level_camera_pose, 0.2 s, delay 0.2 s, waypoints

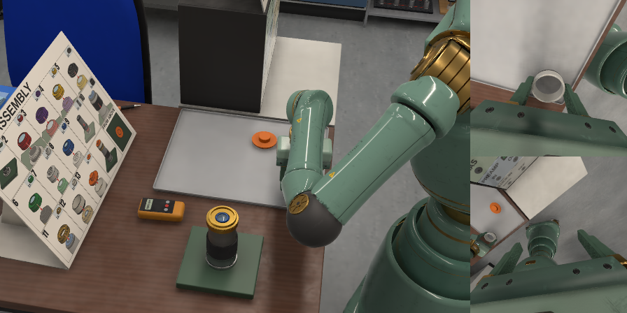R 333 685 1370, 0 100 0, 54 0 84, 110. L 170 999 1010, 0 100 0, 100 0 -6, 58. Base. Camera 1032, 2 67 74, 100 -3 0
R583671592500600500554500584110 L542750503500600500600500494058 B500500500

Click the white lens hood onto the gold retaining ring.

L542742503500600500600500494050
